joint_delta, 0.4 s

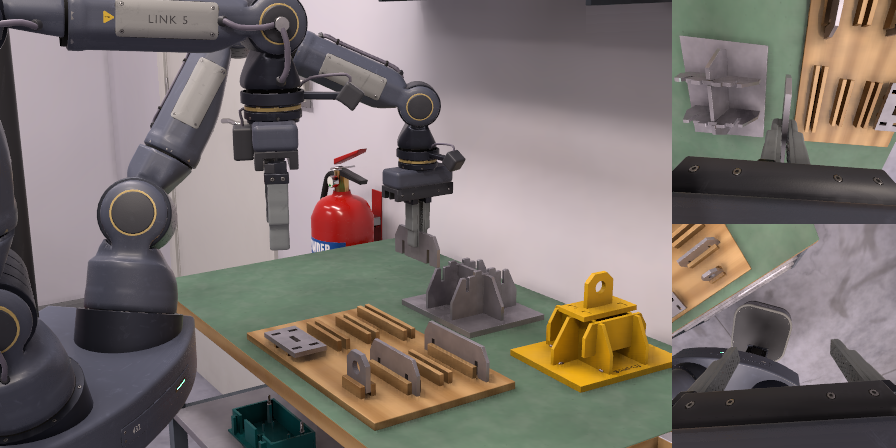R joints -36 13 -5 92 -16 86 14, 383 -100 307, 0 0 -100, 34 -94 0, 110. L joints 18 22 -3 86 -19 65 -58, 459 411 154, 0 0 -100, -71 -71 1, 6. Torso joints 528. Base. Camera 704 -1080 575, -24 94 -25, 97 24 -2

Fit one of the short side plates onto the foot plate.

L531582499348515554447494
